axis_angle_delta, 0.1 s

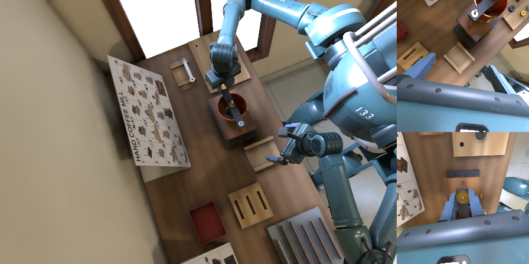R 394 -257 195, 0 -1 -100, -98 -20 0, 25. L 317 17 238, 28 -41 -87, -82 -58 0, 110. Base. Camera 576 215 1241, -3 -31 -95, -93 37 -9

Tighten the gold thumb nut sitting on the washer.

right position: 0.0 0.0 0.0; rotation: 0.00 0.00 -1.00 3.7; gripper: 1.7
left position: 0.0 0.0 0.0
base: 0.0 0.0 0.0
